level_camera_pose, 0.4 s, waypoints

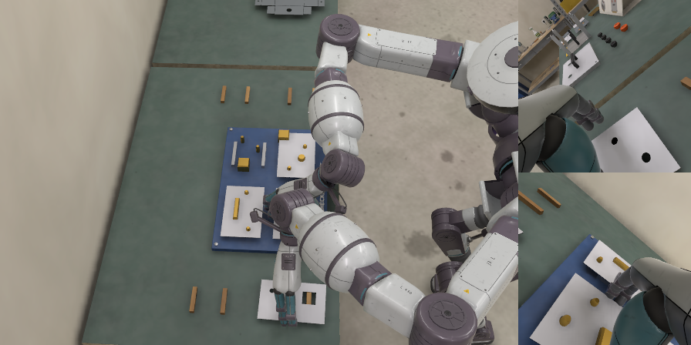R 45 1455 943, -1 99 10, -100 -2 8, 106, tips 21 -5 153, 30 121 155, 6 122 155. L 25 1448 694, 11 99 -2, 11 1 99, 119, tips 22 14 152, 30 -130 153, 6 -130 155. Base. Camera 2342, -3 80 60, 100 4 0
R511864486499599510400498508106t500500500i500500500m500500500 L506862424511599498511501599119t500500500i500500500m500500500 B500500500

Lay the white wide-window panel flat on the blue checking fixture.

R511862486499599510400498508109t500499501i501502501m499501500 L508867423i500500501m500499500
